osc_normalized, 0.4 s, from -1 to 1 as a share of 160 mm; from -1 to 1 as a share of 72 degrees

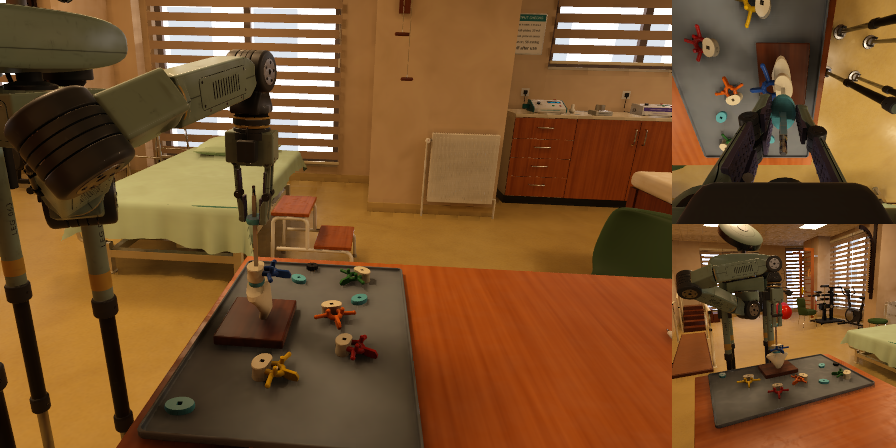R 498 116 244, -1 0 -100, -98 -21 1, 27. Base. Camera 874 -642 501, -26 91 -32, 96 28 2

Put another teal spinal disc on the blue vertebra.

[0.001, 0.000, -0.130, 0.000, 0.000, 0.000, 0.64, 0.000, 0.000, 0.000]
